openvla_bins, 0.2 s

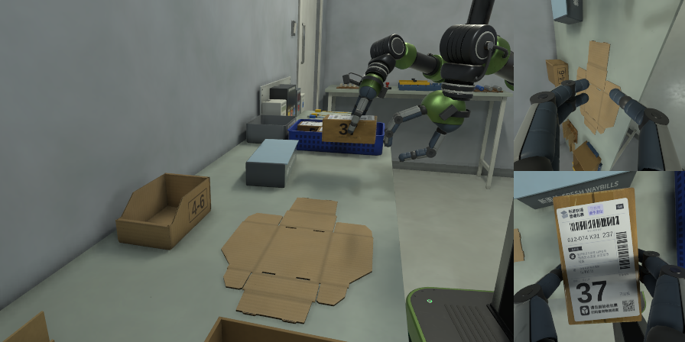R 284 -136 1155, -32 87 38, 31 -29 91, 84, tips 0 -50 145, 12 51 147, -12 51 147. L 301 -50 838, -68 63 38, 70 72 5, 29, tips 0 23 145, 12 -23 147, -12 -23 146. Base. Camera 374, -1 -95 -30

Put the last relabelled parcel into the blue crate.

129 127 131 128 128 128 140 128 128 128 128 128 128 128 128 128 128 128 128 128 128 128 59 128 128 128 128 128 128 128 128 128 128 128 128
